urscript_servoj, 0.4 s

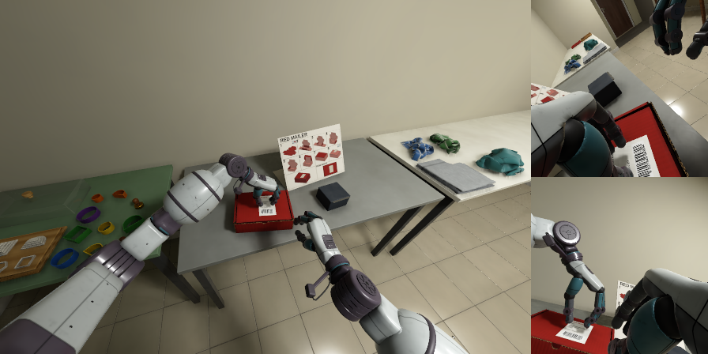R joints -2 41 -25 138 149 37 -105, 502 -122 959, 63 34 -70, 75 -5 66, 16, tips 21 40 153, 30 75 155, 6 76 155. L joints 55 27 -46 95 67 -72 -32, 670 -6 902, 1 -3 -100, -24 97 -3, 31, tips 22 -32 154, 30 -84 155, 6 -83 154. Torso joints 535. Base. Head 0 42. Camera 154 0 1518, 74 0 -67, 0 -100 0
servoj([-0.0319, 0.7133, -0.4400, 2.4008, 2.5972, 0.6444, -1.8301]) # right
rq_move(222) # right
set_thumb([0.021, 0.040, 0.153]) # right
set_index([0.030, 0.075, 0.155]) # right
set_middle([0.006, 0.076, 0.155]) # right
servoj([0.9595, 0.4684, -0.8082, 1.6543, 1.1726, -1.2496, -0.5589]) # left
rq_move(190) # left
set_thumb([0.022, -0.032, 0.154]) # left
set_index([0.030, -0.084, 0.155]) # left
set_middle([0.006, -0.083, 0.154]) # left
set_torso([0.535])
set_base([0.000, 0.000, 0.0000])
set_head([-0.0018, 0.7347])

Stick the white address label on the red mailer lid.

servoj([-0.0329, 0.7128, -0.4402, 2.3997, 2.5966, 0.6438, -1.8297]) # right
rq_move(220) # right
set_thumb([0.021, 0.040, 0.154]) # right
servoj([0.9257, 0.4874, -0.8076, 1.7071, 1.1655, -1.2425, -0.5324]) # left
rq_move(191) # left
set_thumb([0.022, -0.033, 0.154]) # left
set_base([0.000, 0.000, -0.0002])
